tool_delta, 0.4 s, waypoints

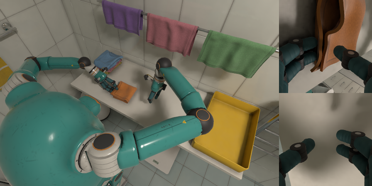R 58 730 520, -18 98 -9, 52 17 84, 30, tips 0 -24 146, 12 23 147, -12 23 147. L -176 775 629, 67 68 -29, 62 -74 -27, 22, tips 0 20 145, 12 -19 146, -12 -20 146. Base. Camera 1667, -2 79 61, 100 2 0

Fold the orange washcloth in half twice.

R500500500500500500501t500500500i500500500m500500500 L501500500500500500494t500499500i500501500m500502500
